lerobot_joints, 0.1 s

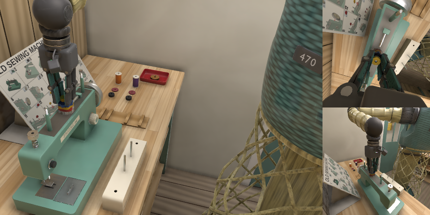R joints 93 80 68 124 80 74 -9, 542 -427 247, 0 0 -100, -81 58 0, 21. Torso joints 835. Base. Camera 634 264 694, -41 -70 -58, -89 45 9
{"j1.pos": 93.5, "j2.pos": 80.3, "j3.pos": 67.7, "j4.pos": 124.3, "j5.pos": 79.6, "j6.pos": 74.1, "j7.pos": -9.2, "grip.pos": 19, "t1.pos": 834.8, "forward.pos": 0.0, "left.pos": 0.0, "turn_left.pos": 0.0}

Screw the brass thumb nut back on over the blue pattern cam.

{"j1.pos": 94.0, "j2.pos": 80.4, "j3.pos": 67.7, "j4.pos": 124.4, "j5.pos": 80.4, "j6.pos": 74.8, "j7.pos": 15.6, "grip.pos": 11, "t1.pos": 829.9, "forward.pos": 0.0, "left.pos": 0.0, "turn_left.pos": 0.0}
